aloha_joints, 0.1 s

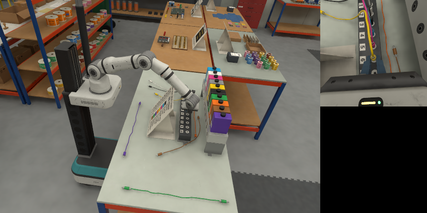R joints 16 61 65 36 69 -124, 722 -59 100, 0 57 -82, 100 1 0, 13. Torso joints 604. Base. Camera 599 -1275 1066, -5 78 -62, 99 12 7
[0.273, 1.068, 1.139, 0.624, 1.200, -2.172, 0.12, 0.604, 0.000, 0.000, 0.000]

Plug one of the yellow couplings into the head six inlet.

[0.274, 1.070, 1.142, 0.625, 1.196, -2.175, 0.00, 0.604, 0.000, 0.000, 0.000]
